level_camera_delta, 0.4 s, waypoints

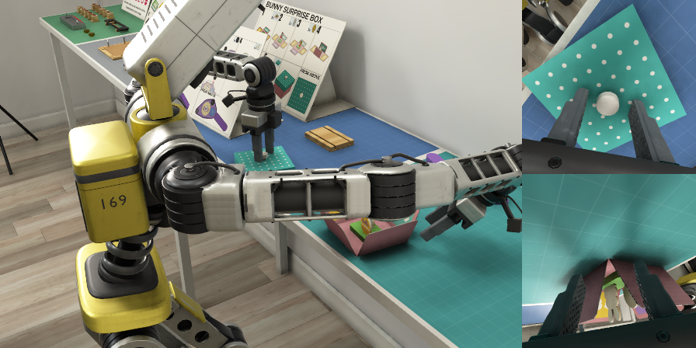R 294 668 1007, -62 74 26, -39 0 -92, 51. L -28 669 1367, 0 100 0, 52 0 85, 43. Base. Camera 713, -3 47 88, 100 5 0

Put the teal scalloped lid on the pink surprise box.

R500500500500500500501 L500506500500500500492 B500500500
